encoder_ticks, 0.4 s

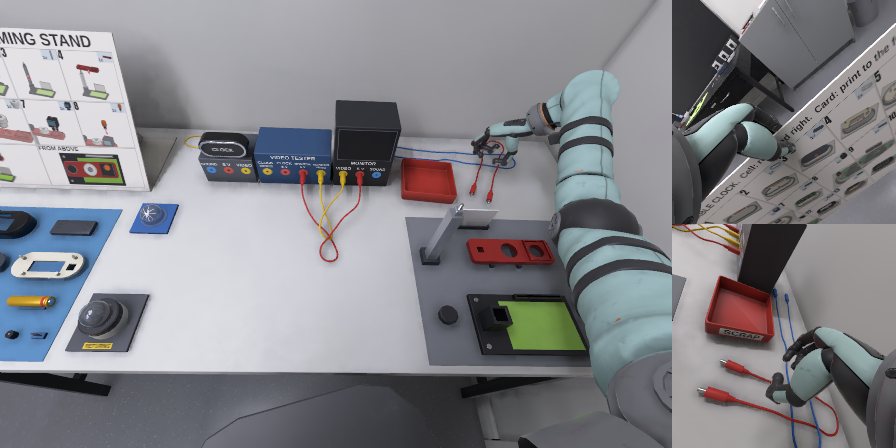R joints 52 45 26 43 89 -118 -19, 560 -504 856, -15 10 -98, 82 57 -7, 12, tips 14 22 90, 15 56 91, 5 37 63. L joints -67 16 47 106 55 -47 56, -127 631 768, 0 -1 -100, 0 -100 1, 0, tips 12 -38 104, 17 -48 105, 2 -47 105. Torso joints 208. Base. Head -14 46. Camera 154 -20 1318, 55 -17 -82, -24 -97 4
2639,2564,2347,2542,3056,704,1831,12,14,22,90,15,56,91,5,37,63,1291,2225,2588,3257,2678,1515,2680,0,12,-38,104,17,-48,105,2,-47,105,208,0,0,2048,1885,2568

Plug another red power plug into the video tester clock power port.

2616,2562,2329,2512,3125,702,1657,12,14,22,90,15,56,91,5,37,63,1291,2224,2588,3258,2677,1514,2681,0,17,-64,89,16,-30,96,4,-37,99,208,0,0,2048,1886,2568
